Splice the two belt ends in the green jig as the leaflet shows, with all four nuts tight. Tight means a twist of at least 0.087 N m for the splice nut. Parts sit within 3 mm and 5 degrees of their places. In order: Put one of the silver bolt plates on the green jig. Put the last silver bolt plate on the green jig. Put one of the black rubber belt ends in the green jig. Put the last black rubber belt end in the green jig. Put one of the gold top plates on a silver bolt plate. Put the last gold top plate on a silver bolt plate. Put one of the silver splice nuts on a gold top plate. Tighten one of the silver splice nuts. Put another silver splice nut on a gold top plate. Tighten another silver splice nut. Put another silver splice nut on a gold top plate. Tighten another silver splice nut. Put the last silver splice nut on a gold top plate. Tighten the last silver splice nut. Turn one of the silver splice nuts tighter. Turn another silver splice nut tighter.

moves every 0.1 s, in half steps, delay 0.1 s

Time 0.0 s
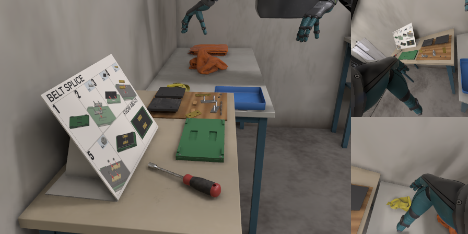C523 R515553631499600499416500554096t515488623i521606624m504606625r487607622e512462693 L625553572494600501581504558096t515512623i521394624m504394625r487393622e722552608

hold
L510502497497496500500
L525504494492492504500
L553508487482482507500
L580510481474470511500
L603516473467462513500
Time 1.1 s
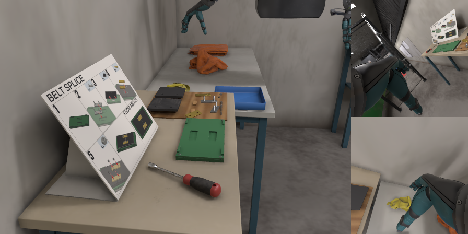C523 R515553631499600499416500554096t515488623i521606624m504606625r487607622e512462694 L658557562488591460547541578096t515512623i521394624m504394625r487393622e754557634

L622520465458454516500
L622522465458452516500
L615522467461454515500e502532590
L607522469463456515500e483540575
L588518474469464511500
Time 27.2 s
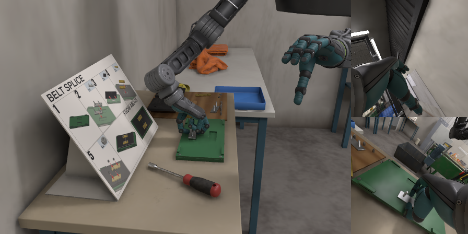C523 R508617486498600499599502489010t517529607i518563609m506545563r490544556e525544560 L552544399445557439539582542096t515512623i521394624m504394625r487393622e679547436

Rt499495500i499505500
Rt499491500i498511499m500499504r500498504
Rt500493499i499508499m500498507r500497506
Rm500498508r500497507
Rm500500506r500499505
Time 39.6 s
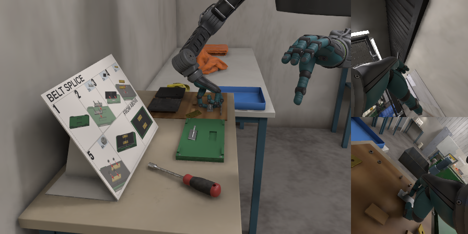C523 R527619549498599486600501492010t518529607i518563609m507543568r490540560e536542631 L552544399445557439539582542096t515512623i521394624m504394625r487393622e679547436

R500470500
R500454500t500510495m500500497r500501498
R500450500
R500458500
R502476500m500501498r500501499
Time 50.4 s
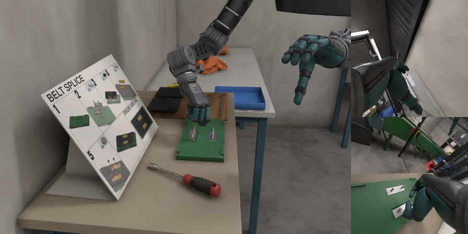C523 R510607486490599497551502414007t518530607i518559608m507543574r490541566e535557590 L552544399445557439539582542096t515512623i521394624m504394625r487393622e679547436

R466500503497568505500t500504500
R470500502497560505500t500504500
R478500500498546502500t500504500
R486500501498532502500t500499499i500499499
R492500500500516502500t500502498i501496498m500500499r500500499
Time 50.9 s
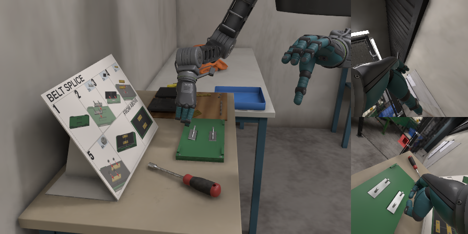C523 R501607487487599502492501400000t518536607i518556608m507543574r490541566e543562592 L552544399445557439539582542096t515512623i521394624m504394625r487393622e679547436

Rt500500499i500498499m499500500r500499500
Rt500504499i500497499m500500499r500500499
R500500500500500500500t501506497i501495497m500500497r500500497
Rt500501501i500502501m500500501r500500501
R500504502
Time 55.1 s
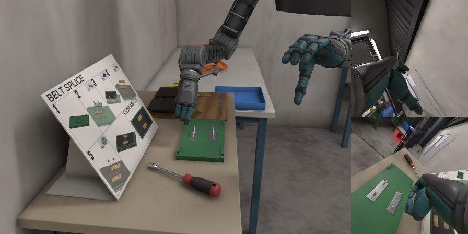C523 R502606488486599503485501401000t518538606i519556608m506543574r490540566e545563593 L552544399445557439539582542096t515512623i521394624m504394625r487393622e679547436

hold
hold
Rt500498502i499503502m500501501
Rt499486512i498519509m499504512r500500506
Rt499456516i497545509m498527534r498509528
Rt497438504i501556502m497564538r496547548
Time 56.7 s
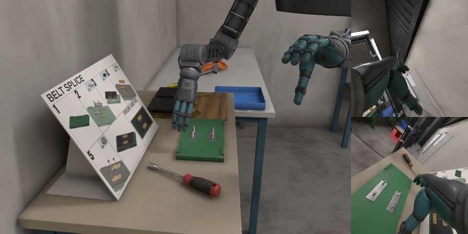C523 R501605489487599503481500402096t515467610i521625611m504625612r487626609e546563594 L552544399445557439539582542096t515512623i521394624m504394625r487393622e679547436

R473482581497560495500t500500501i500499500e556514536
R470482592497568495500t500505503i500496502m500497502
R468484594497572495500t500502501i500499500m500499500
R468490596497572496500t500503501i500499501m500499500
R466494597497572496500t500505503i500497502m500499500
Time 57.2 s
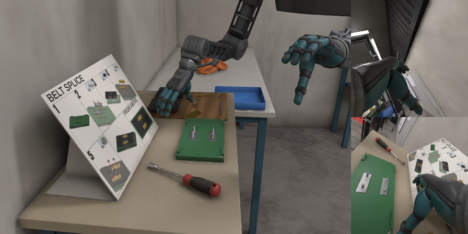C523 R496601507493600505440500420096t515470612i521622612m504624614r487625610e559566602 L552544399445557439539582542096t515512623i521394624m504394625r487393622e679547436

R467498598495572497500t500507505i500495503m500498501
R467498598495572497500
R467500598496572499500t500495497i500504498m500502500
R470500592496570499500e528502498
R472500585496564499500e510498508
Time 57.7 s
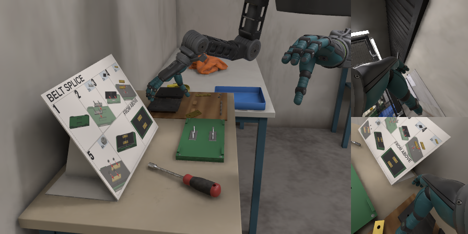C523 R487600534499600503403500476096t515476616i521619615m504622614r487625610e573568604 L552544399445557439539582542096t515512623i521394624m504394625r487393622e679547436

R475498568498550500500e503500505
R483500548498534500500e505502497
R493502524498518500500
R498500511500508500500
hold
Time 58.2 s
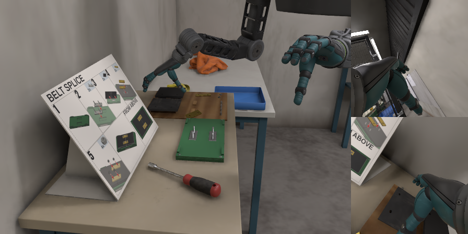C523 R482600550500600500401500515096t515470612i521624612m504625614r487625610e575568604 L552544399445557439539582542096t515512623i521394624m504394625r487393622e679547436

hold
hold
R500512500
R500524500
R500540500
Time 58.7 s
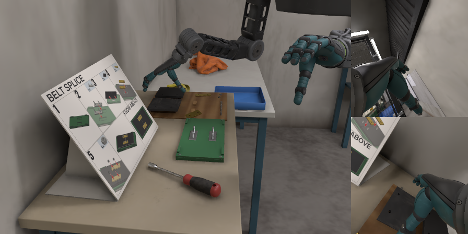C523 R482600550500600500401500515096t515470612i521624612m504625614r487625610e575568604 L552544399445557439539582542096t515512623i521394624m504394625r487393622e679547436

R500548500
R500552502
R500546502
R498532500500500500500
R498518498
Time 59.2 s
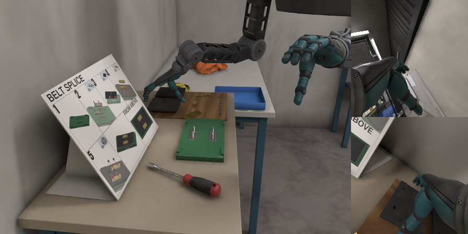C523 R482611550500600501401500515096t515470612i521624612m504625614r487625610e577568604 L552544399445557439539582542096t515512623i521394624m504394625r487393622e679547436

hold
R500502500
hold
hold
Rt500503503i500495504m500494504r500495504
hold
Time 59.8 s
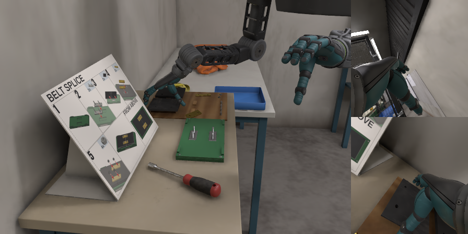C523 R482614550500600501401500515096t515470612i521624612m504624614r487625610e577568604 L552544399445557439539582542096t515512623i521394624m504394625r487393622e679547436

Rt500503502i500495504m500494504r500495504
Rt500502501i500494504m500495504r500495504
Rt500502501i500494504m500495503r500495504
Rt500503501i500494503m500495503r500494504
Rt500504502i500496502m500495503r500493504
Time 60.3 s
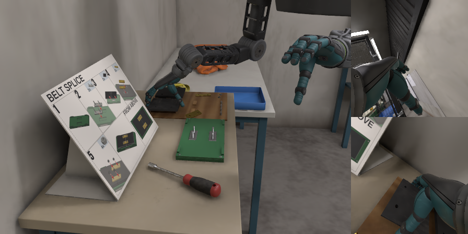C523 R482614550500600501401500515096t515474615i521615619m504616620r488617616e577568604 L552544399445557439539582542096t515512623i521394624m504394625r487393622e679547436

Rt500504502i500499500m500496503r500493503
Rt500504503m500495503r500494503
Rm500499500r500499500
Rt500505502i500497502m500498500r500498501
Rt500512504i500493503m500496500r500497501
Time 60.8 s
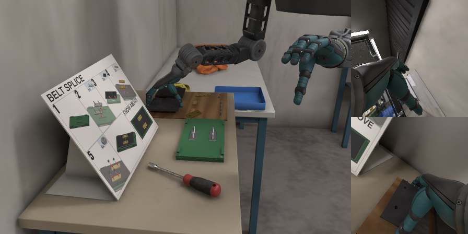C523 R482614550500600501401500515096t515479618i521613619m504612623r487611619e577568604 L552544399445557439539582542096t515512623i521394624m504394625r487393622e679547436

Rt500516504i500490503m500493501r500496501
Rt500514504i500491503r500495502
R500500500t500516504i500490504m500491502
R500496500i500490504
R500488500t500514503r500494502
R500476500t499513503
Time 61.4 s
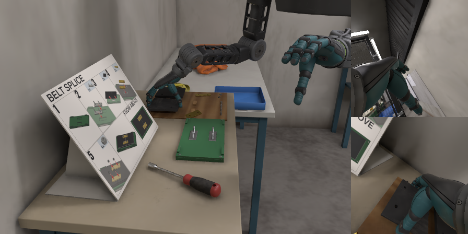C523 R482614550501600501401500515096t516483620i521611621m504610623r487611620e577568604 L552544399445557439539582542096t515512623i521394624m504394625r487393622e679547436

R500468500
R500468500t497512503i500489504r501494502
R500476500
hold
Rt496513503i500490503
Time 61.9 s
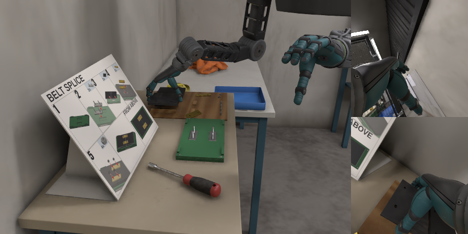C523 R482608550500600501401500515096t517483620i521611622m504610623r488610621e577568604 L552544399445557439539582542096t515512623i521394624m504394625r487393622e679547436

R500498500
hold
R500498498e493498507
R506498489e488496513
R516496476e489498508
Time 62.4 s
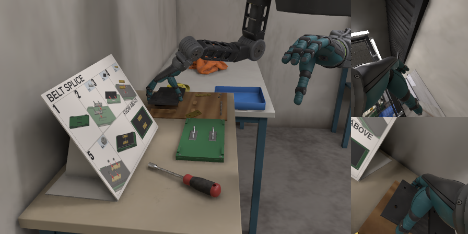C523 R482607550500600500401500515096t516483620i521610621m504610623r488610621e577568604 L552544399445557439539582542096t515512623i521394624m504394625r487393622e679547436

R532492455e493500497
R544492436e497504484
R554490422500498500500t496512502m501492502r501493502e489504484
R558492415e487504476
R560494412e477504476
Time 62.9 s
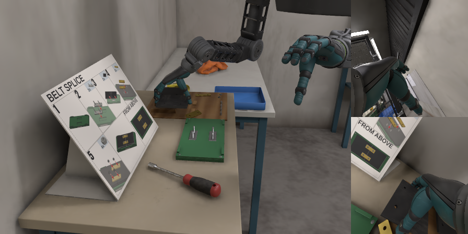C523 R492605536500600500401500515096t515483620i521610621m504610624r488610621e574568603 L552544399445557439539582542096t515512623i521394624m504394625r487393622e679547436

R561498410e468502472
R560498410e465502468
R560498412e464500462
R560498412498500500500e461500457
R557500417e468498451
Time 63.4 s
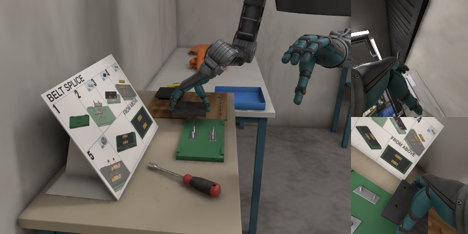C523 R508604513499600500401499514096t515483620i521611621m504610624r488610621e567568595 L552544399445557439539582542096t515512623i521394624m504394625r487393622e679547436

R547504429e488500451
R536510444500498500500
R522514467
R509512486
R502506498t496510502m500491502
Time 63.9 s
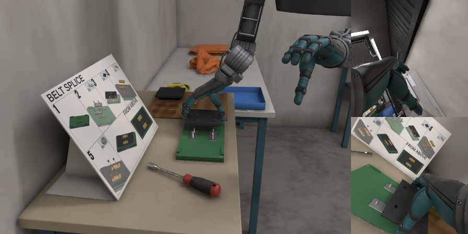C523 R517606499499600500401499514096t515483620i521611621m504610624r488610621e564568584 L552544399445557439539582542096t515512623i521394624m504394625r487393622e679547436

hold
hold
R500500500
hold
R500502500
R500504498
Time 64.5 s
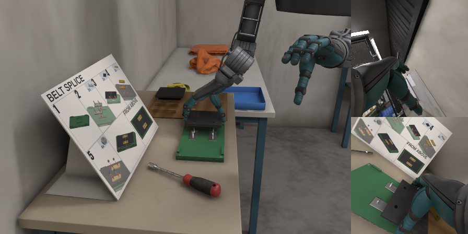C523 R517607499499600499401499514096t515483620i521610622m504610624r488610621e565569584 L552544399445557439539582542096t515512623i521394624m504394625r487393622e679547436

R500506498498502500500
hold
R500502500t498510502
R500504500
R500508500
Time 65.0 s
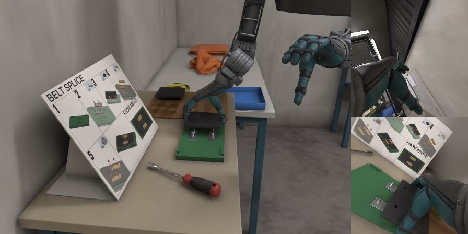C523 R517608498499600499401499514096t515483620i521610622m504610624r488609621e565569584 L552544399445557439539582542096t515512623i521394624m504394625r487393622e679547436

R500508500
R500508500
R500510502
R500510502r500492502
R500510502
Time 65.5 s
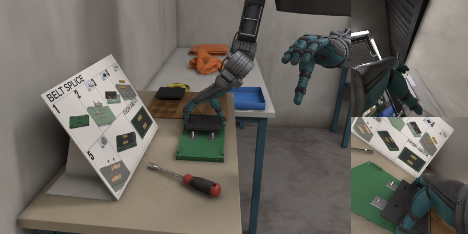C523 R517611498499600499401499515096t516483620i521610621m504610624r488609621e565569585 L552544399445557439539582542096t515512623i521394624m504394625r487393622e679547436

R500510500
R500510500
R500506500
R500504500
R500504500
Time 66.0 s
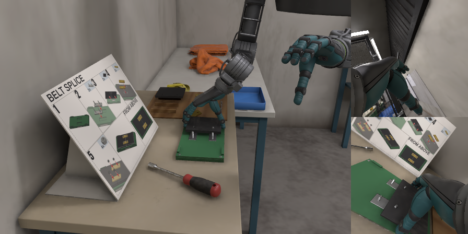C523 R517613499499600499401499514096t516482620i521610622m504609624r487609621e566569585 L552544399445557439539582542096t515512623i521394624m504394625r487393622e679547436

hold
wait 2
Rt498505501i500495502m500496501r500496501
Rt499500500i500499500m500499500r500500501
Rt500498499i500502499m500502499r500502499
Rt500496497i500504497m500504497r500504497
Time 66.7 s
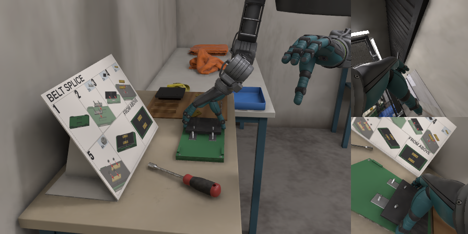C523 R517614499499600499401499514096t516481620i521611621m504611624r487610621e566569585 L552544399445557439539582542096t515512623i521394624m504394625r487393622e679547436

Rt499494496i500510493m500512491r500511492
Rt503487490i500514489m500511491r500515488
Rt497492495i500509494m500510493r500510492
Rt499496497i500503498r500505496
Rm500502499
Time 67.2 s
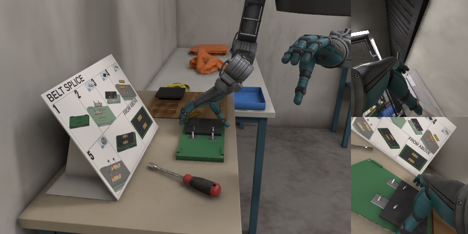C523 R517613499499600499401499514096t517468612i521625611m504623615r487624610e566569585 L552544399445557439539582542096t515512623i521394624m504394625r487393622e679547436

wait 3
R500498500
R500494500
R500484500
R500472502
R496460513
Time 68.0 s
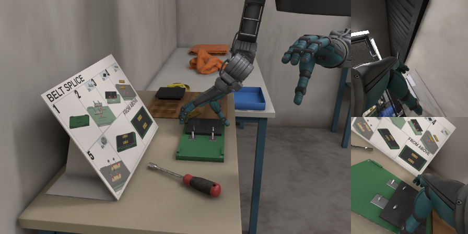C523 R517612499499600499401499514096t515469612i521624612m504625614r487625609e566569585 L552544399445557439539582542096t515512623i521394624m504394625r487393622e679547436

R490454531
R483456557502500500500e485496548
R476466582
R468474604
R464482613502500498500
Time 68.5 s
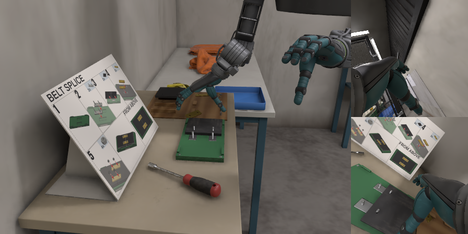C523 R515603506499600499401499515096t515469612i521624612m504625614r487626609e563568593 L552544399445557439539582542096t515512623i521394624m504394625r487393622e679547436

R464486615
R462490616e497468605
R463494618e499458606
R462498618502500500500e502452604
R462500618e508444598
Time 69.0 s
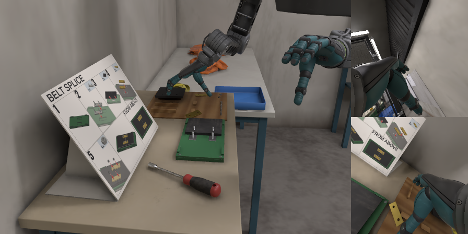C523 R504599538499600499401499515096t515469612i521624612m504625614r487626609e563561619 L552544399445557439539582542096t515512623i521394624m504394625r487393622e679547436

R462502618502500498500
R462502618
R462506616
R465506611500502500500
R466506603502502500500e518438558
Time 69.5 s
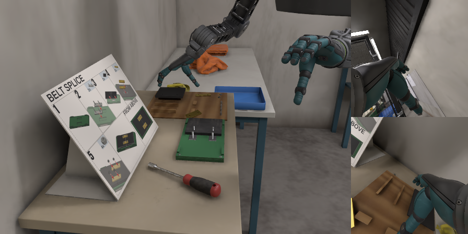C523 R495599565501600500401500514096t515469612i521624612m504625614r487626609e566546643 L552544399445557439539582542096t515512623i521394624m504394625r487393622e679547436

R472506585e513450542
R480504561
R489504535
hold
hold
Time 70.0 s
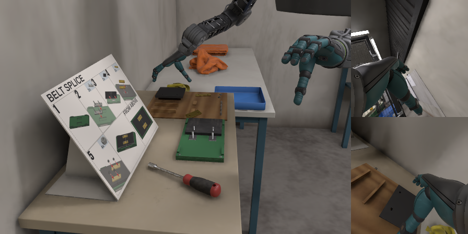C523 R488600587501600501401501515096t515469612i521624612m504625614r487626609e570535653 L552544399445557439539582542096t515512623i521394624m504394625r487393622e679547436

hold
hold
R500510500
R498522500
R496536501498500500500
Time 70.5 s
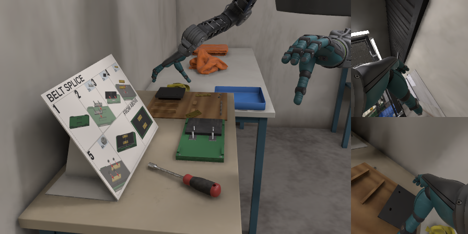C523 R488601588501600501401500515096t515469612i521624612m504625614r487626609e570535652 L552544399445557439539582542096t515512623i521394624m504394625r487393622e679547436

R494544501498500502500
R496546501
R498540498e498512490
R498528500
R498516500
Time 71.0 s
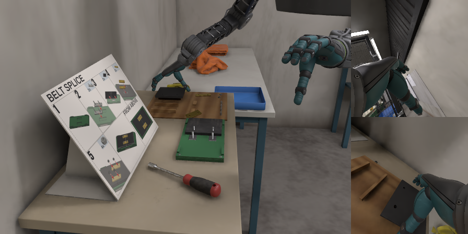C523 R487611588500600501401500515096t515469612i521624612m504625614r487626609e571539650 L552544399445557439539582542096t515512623i521394624m504394625r487393622e679547436

hold
hold
R500500500
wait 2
Rt500505503i500495504m500494504r500495504
hold
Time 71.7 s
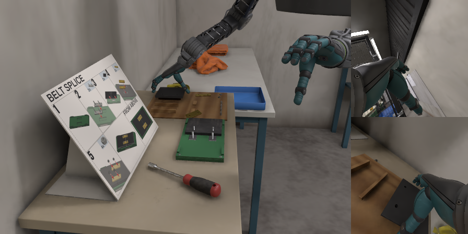C523 R487613588500600501401500515096t515469612i521624612m504625614r487625609e570539649 L552544399445557439539582542096t515512623i521394624m504394625r487393622e679547436

Ri500494504m500494504r500495504
Rt500502501i500494504m500495504r500494504
Ri500495503m500495503r500494504
Rt500502501i500495503m500495503r500494504
Rt500503502i500495503m500494503r500495503
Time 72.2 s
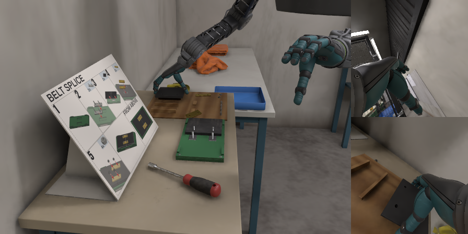C523 R487613588500600501401500515096t515475616i521615619m504615620r487616616e570539649 L552544399445557439539582542096t515512623i521394624m504394625r487393622e679547436

Rt500504503i500501500m500495503r500495503
Rt500505503i500501499m500501500r500495503
Rt500505503r500499500
Rt500502501i500499501m500499500r500498500
Rt500505501i500495502m500495501r500497501
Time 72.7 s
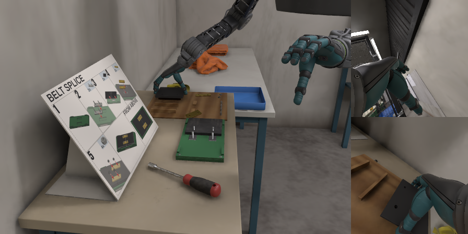C523 R487613588499600501401499515096t515479619i521615619m504614622r487612619e570539649 L552544399445557439539582542096t515512623i521394624m504394625r487393622e679547436

Rt500512503i500491504m500493502r500498501
Rt500517505i500489504m500493502r500497501
R502500500t500516504i500491503r500496501
R500496500t500517504i500490503m500492502
R500488500
R500476500i500490504
R500468500t498515504
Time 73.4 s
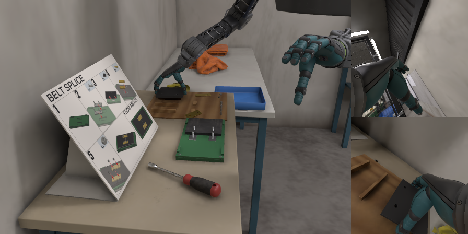C523 R487613588500600501401500515096t516483620i521611621m504611623r487611619e570539649 L552544399445557439539582542096t515512623i521394624m504394625r487393622e679547436

R498468500
R500476500
R500488500
hold
hold
